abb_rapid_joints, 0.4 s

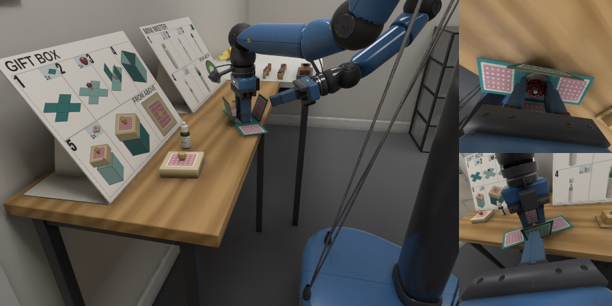R joints -41 -31 95 72 22 117, 370 -70 61, 91 31 -29, 32 -95 -1, 0. L joints -33 16 71 0 -88 -118, 458 -35 19, 0 -1 -100, 48 -87 1, 37. Torso joints 765. Base. Camera 276 847 354, 22 -86 -45, -97 -24 -2
T_ROB_R: MoveAbsJ [-41.1,-30.6,94.9,71.5,22.5,117.4], vmax, fine, tool0;
T_ROB_R: g_MoveTo 0.0;
T_ROB_L: MoveAbsJ [-33.3,16.3,71.5,0.5,-87.7,-117.8], vmax, fine, tool0;
T_ROB_L: g_MoveTo 36.7;
Set_torso [765.1];
Set_base [0.0,0.0,0.0];

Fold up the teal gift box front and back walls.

T_ROB_R: MoveAbsJ [-44.2,-28.7,91.5,70.4,28.8,120.7], vmax, fine, tool0;
T_ROB_L: MoveAbsJ [-33.1,16.2,73.5,0.7,-89.7,-120.5], vmax, fine, tool0;
T_ROB_L: g_MoveTo 31.1;
Set_base [0.1,0.0,0.0];
